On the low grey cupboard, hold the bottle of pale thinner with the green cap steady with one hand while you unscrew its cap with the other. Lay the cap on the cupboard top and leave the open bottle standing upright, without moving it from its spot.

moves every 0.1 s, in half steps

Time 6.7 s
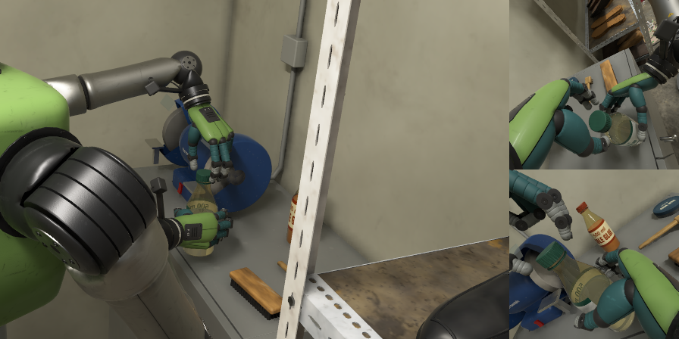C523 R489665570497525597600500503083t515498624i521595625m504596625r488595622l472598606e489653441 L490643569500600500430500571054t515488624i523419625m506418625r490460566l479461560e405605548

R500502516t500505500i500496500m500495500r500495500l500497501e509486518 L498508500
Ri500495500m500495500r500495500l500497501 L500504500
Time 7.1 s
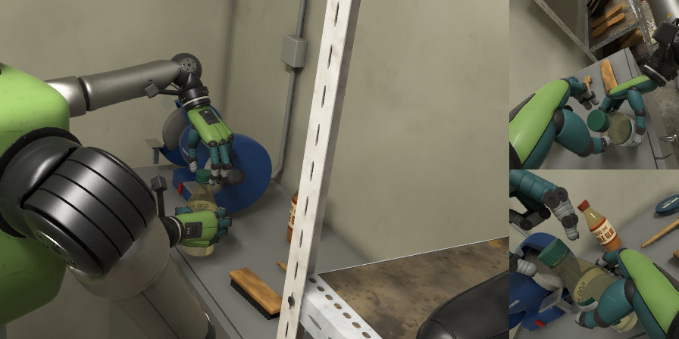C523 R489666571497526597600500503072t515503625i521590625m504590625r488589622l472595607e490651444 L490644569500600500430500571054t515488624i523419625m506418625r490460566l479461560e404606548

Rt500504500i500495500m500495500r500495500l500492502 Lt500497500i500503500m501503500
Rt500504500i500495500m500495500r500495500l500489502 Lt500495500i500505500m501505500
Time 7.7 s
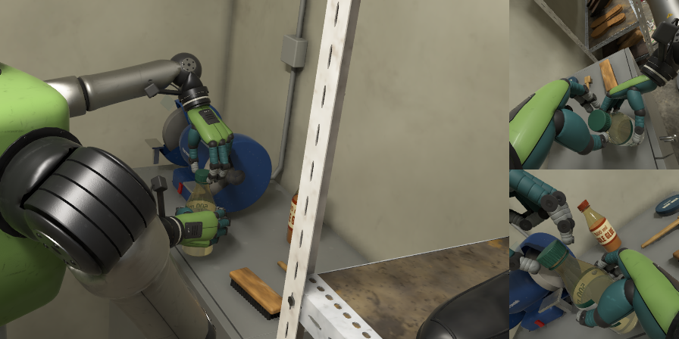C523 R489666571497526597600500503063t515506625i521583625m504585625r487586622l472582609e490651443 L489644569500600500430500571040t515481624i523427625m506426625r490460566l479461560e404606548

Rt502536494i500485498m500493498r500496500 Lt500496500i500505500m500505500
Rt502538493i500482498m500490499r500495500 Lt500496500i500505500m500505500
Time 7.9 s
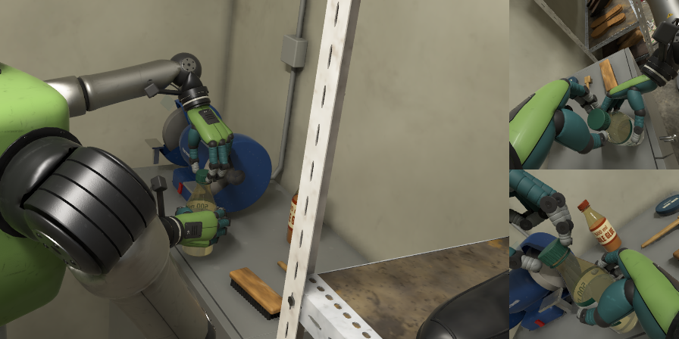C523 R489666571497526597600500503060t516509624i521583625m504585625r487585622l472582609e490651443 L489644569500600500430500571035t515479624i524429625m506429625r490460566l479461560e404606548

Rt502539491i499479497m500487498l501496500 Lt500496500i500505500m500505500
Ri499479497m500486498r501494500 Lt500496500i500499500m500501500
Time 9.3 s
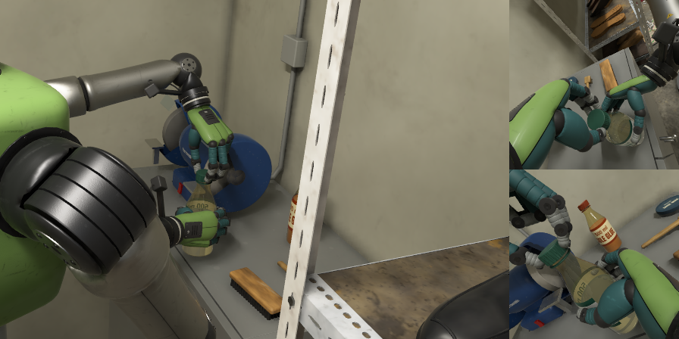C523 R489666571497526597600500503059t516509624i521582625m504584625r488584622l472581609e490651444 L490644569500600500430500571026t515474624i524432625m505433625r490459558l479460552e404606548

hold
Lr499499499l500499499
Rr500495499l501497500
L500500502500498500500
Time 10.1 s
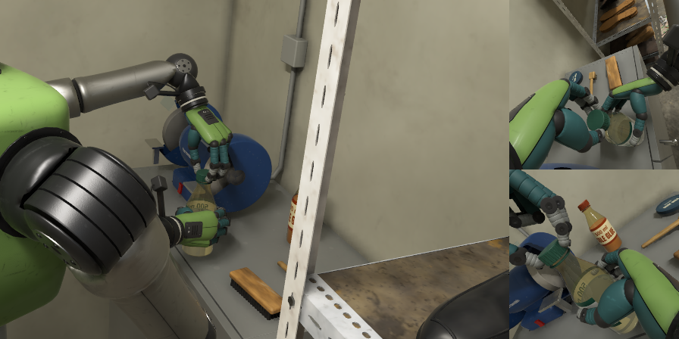C523 R489666571497526597600500503059t516509624i521582625m504584625r487584621l472581609e490651444 L490644569500600500420500560027t511474624i524433625m505432625r490457556l478458551e400608548

L498502500500420500500t509465486e428522508
R500500498 L498502500502406500500t513464486i497517494e430522506
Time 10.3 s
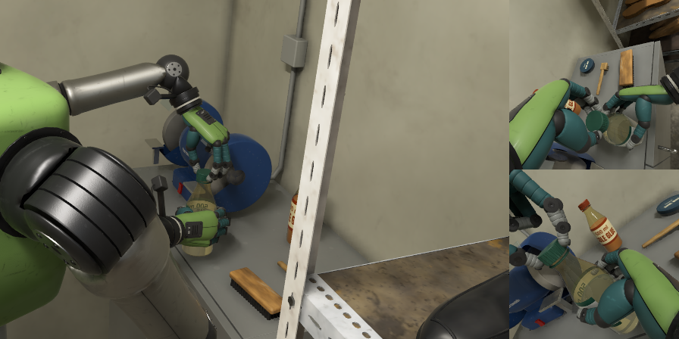C523 R489666571496526596600500504059t516509624i521582625m504584625r487584621l472581609e490651444 L490643569499600499406500535026t506474623i524436625m506432625r490457556l478458551e393611549

L498504500502400500500t517464486i497515495e448526497
L500504500500400500500e470524493
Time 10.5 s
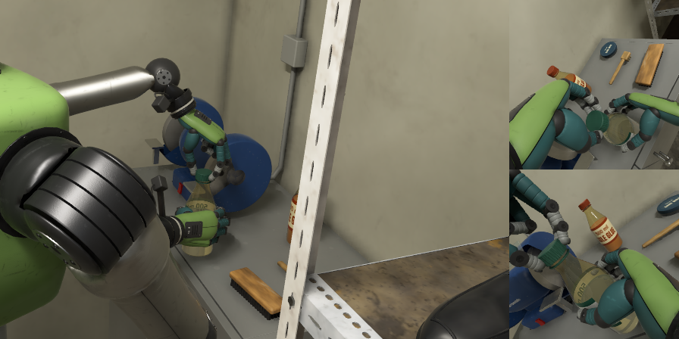C523 R489666571496526596600500504059t515509624i521582625m504584625r487584621l472581609e490651443 L489643569500600500400500499027t511475624i524434625m505433625r490457556l478458551e387613549

L500504498500398500500i497518494e492520492
L500504498500394502500t505464485m500516493
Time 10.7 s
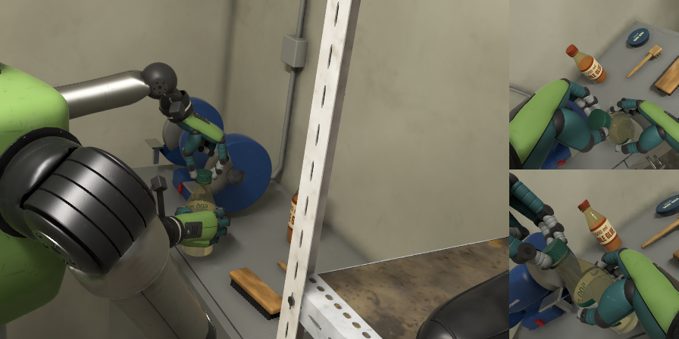C523 R489666571497526597600500503059t515509624i521582625m504584625r487584621l472581609e490651443 L489643569500600500407500462026t519475624i523433625m505435625r490457556l478458551e385615548

L500506498500392502500
L500506498502392502500t501464485
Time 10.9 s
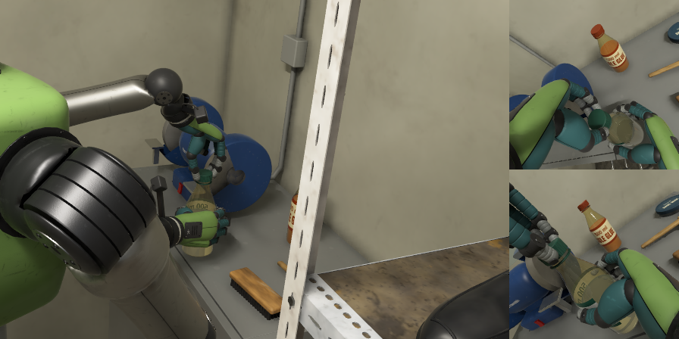C523 R489666571497526597600500503059t515509624i521582625m504584625r487584621l472581609e490651443 L489643569500600499430500429026t519475624i523433625m505435625r490457556l478458551e389617547

L500504498502390502500
L502504498500390502500
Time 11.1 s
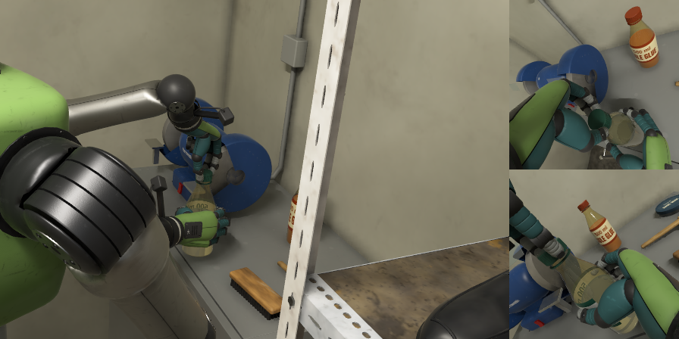C523 R489666571497526597600500503059t515509624i521582625m504584625r487584621l472581609e490651443 L489643569501600500464500407026t519475624i523433625m505435625r490457556l478458551e397619544

L502502498500402502500t500465485
L502502498500422504500e575490474
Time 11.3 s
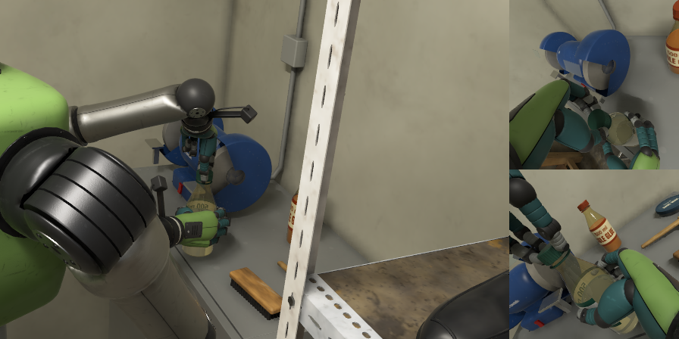C523 R489666571497526597600500503059t515509624i521582625m504584625r487584621l472581609e490651444 L489643569502600500500500400026t518475624i523433625m505435625r490457556l478458551e407619541

L500504498500436504500e556472490
L502504498500440502500e540426515
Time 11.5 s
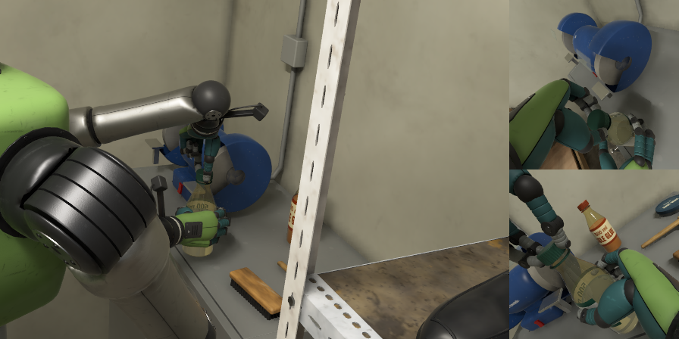C523 R489666571497526597600500503059t515509624i521582625m504584625r487584621l472581609e490651444 L489643569501600500524500403026t517475624i523433625m505434625r490457556l478458551e413617540

L500504498498432502500e539380529
L496504502498424502500e548374515
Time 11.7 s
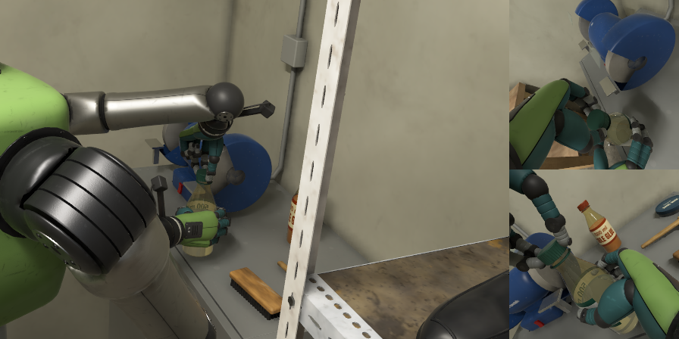C523 R489666571497526597600500503059t515509624i521582625m504584625r487584621l472581609e490651443 L490643568501600500546500411026t516475624i523433625m505434625r490457556l478458551e416604543

L496502502498422502500t501476493i499513496m501511496e556396494
L498500502498436500500t500494499i500503499m500503499e551434481
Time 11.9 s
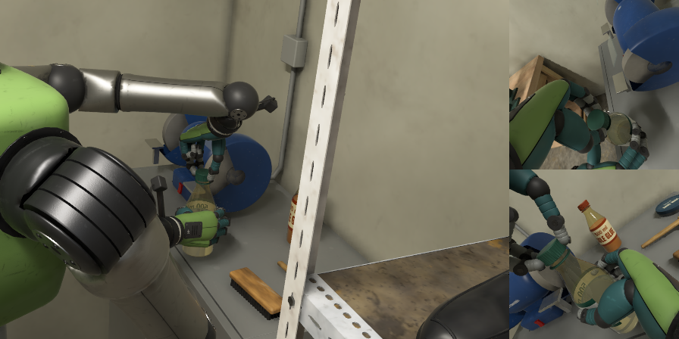C523 R489666571497526597600500503059t515509624i521582625m504584625r487584621l472581609e490651443 L490643568500600500570500429027t516475624i523433625m505434625r490457556l478458551e423592543

L500498502498454500500t500501500i500499500m500499500e537462481
L500498502500476500500t501501500i499498500e520482489
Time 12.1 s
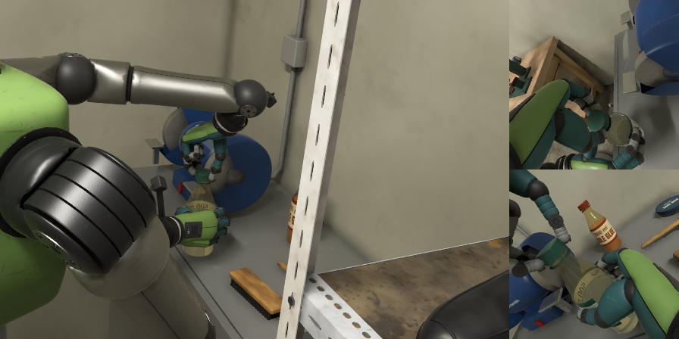C523 R489666571497526597600500503059t515509624i521582625m504584625r487584621l472581609e490651444 L490643569500600500582500443030t515477624i523432625m505433625r490457556l478458551e427588541

L500500500t501500499i499497500m500498500e506494496
Lt501501500i500497500m500498500
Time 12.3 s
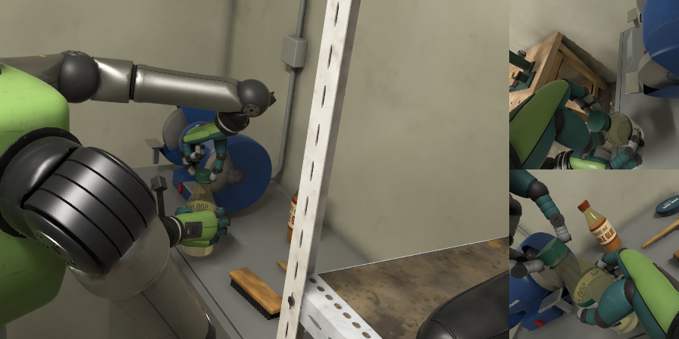C523 R489666571497526597600500503059t515509624i521582625m504584625r487584621l472581609e490651444 L490643569500600500584500445032t515478624i522431625m505432625r490457556l478458551e427587540

L500500500500504500500t501505499i500493500m500493500r500501502l500501501
L500500500500514500500t501508500i501492500m501491500r500503503l500500503e490488508
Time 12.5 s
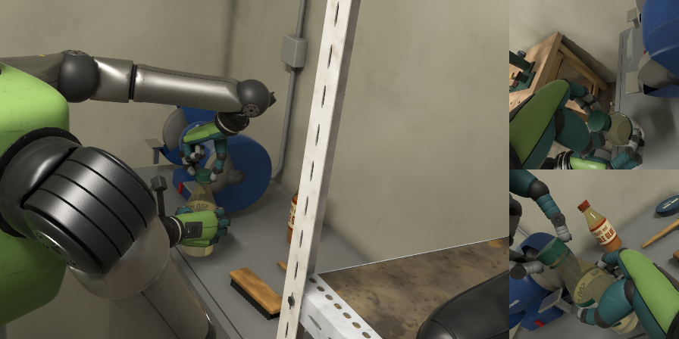C523 R489666571497526597600500503059t515509624i521582625m504584625r487584621l472581609e490651443 L490643568500600500583500445034t515479624i522429625m505431625r490457556l478458551e427587540

L500500500498530500500i501495500m501493500r500501505l500501503e480478515
L500500500498554500500t500502501i501498500r500501503l501502506e459478527
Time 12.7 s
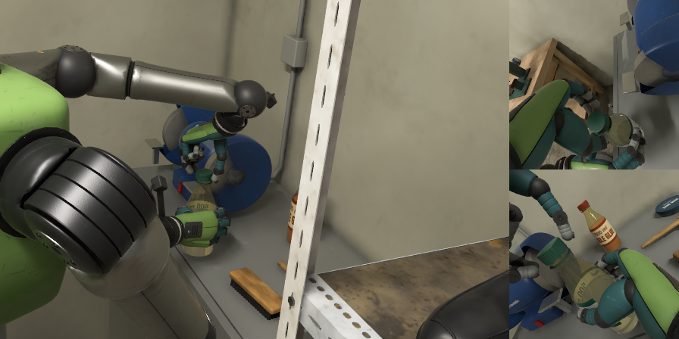C523 R489666571497526597600500503059t515509624i521582625m504584625r487584621l472581609e490651443 L490643569500600500577500436047t516485624i523423625m505424625r490459559l478459553e425585542

L498502502500576500500r500499505e439480536
L496502502500594500500t499498500r500501505e423480542
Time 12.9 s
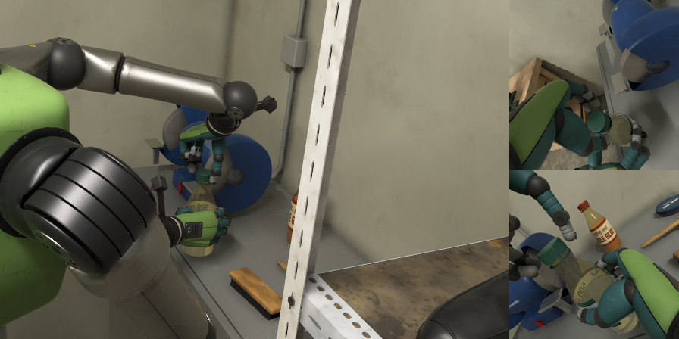C523 R489666571497526597600500503059t515509624i521582625m504584625r487584621l472581609e490651443 L490643569500600500556500417047t516485624i524423625m506423625r490459561l479461557e419583546

L498502500498604500500r500501505l500500502
L498502498498610500500
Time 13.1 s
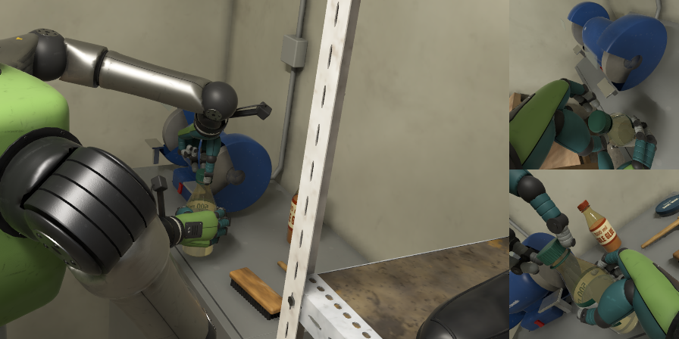C523 R489666571497526597600500503059t515509624i521582625m504584625r487584621l472581609e490651443 L490643569500600500530500405047t515484624i524423625m506423625r490459564l479461558e409581550

L500500500500608500500l500500501
L500500500500602500500
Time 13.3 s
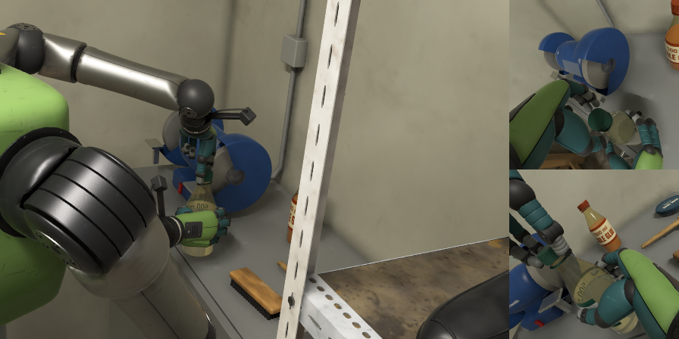C523 R489666571497526597600500503059t515509624i521582625m504584625r487584621l472581609e490651443 L489643569499600500479500402046t515484624i524423625m506423625r490460566l478461559e399581554

L500500500498592498500t500496500i500504500m501504500
L500498502498568498500t500491500i500509500m501509500e446498508
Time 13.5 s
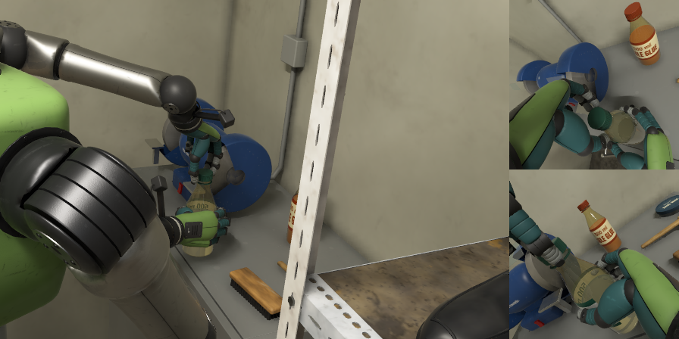C523 R489666571497526597600500503059t515509624i521582625m504584625r487584621l472581609e490651443 L489643568499600500446499416045t515483624i524424625m506424625r490460566l478461559e391581555

L502498502500542498500t500488500i500512500m500512500e470494505
L502498500500518498500t500492500i500504500m500504500
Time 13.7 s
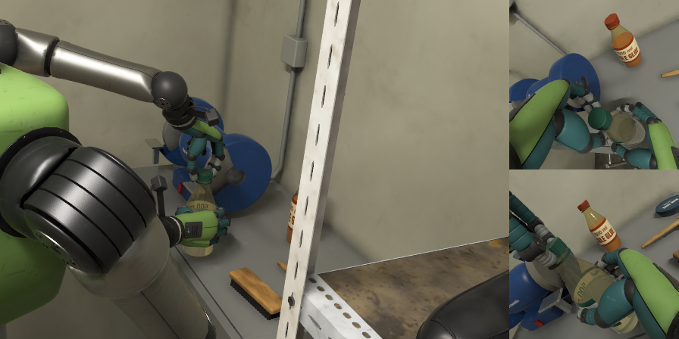C523 R489666571497526597600500503059t515509624i521582625m504584625r487584621l472581609e490651443 L489643569499600501433500426031t515477624i524430626m507431625r490460566l478461559e387580556

Lt501493499i499504499m500502499r500500499l501500499
Lt502480493i498510496m500507496r500500497l501500498
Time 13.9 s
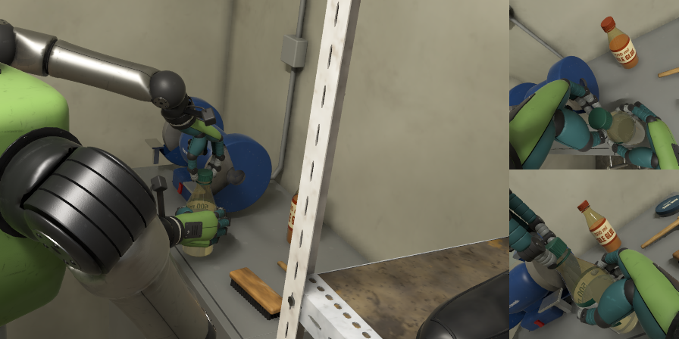C523 R489666571498526597600500503059t515509624i521582625m504584625r487584621l472581609e490651443 L489643569500600501431500427030t515475625i524430626m506431625r490460566l479461559e387580556

L500502502498496500500t503468487i498518494m499514493l501500497
L500500502500486500500r500500497
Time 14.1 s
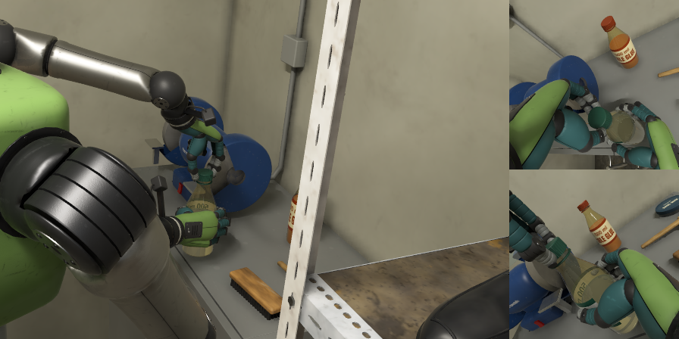C523 R489666571497526597600500503059t515509624i521582625m504584625r487584621l472581609e490651443 L489643569500600500432500427027t515473623i523430625m506433624r490460564l479461557e387580556

L500498500500472500500t503473490i498519495m499513496r500500497l501500497
L502498500500448500500t503479493i498516496m500510497r500500497
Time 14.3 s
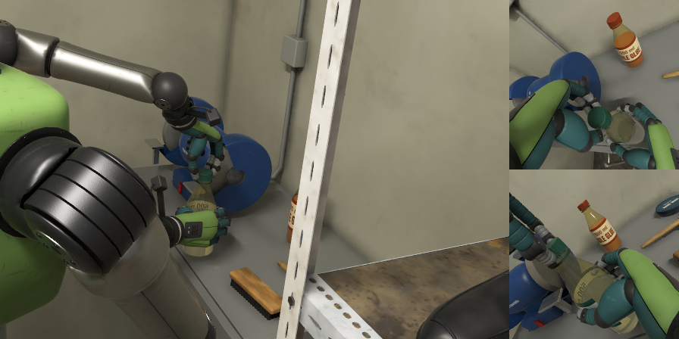C523 R489666571497526597600500503059t515509624i521582625m504584625r487584621l472581609e490651444 L489643569500600500439500420026t513472623i524430625m506433624r490460562l479461556e389581556

L502498500500426500500r500500497l500500498
L502498500502410500500t505475492i498516496r500500497l500500498e577500482
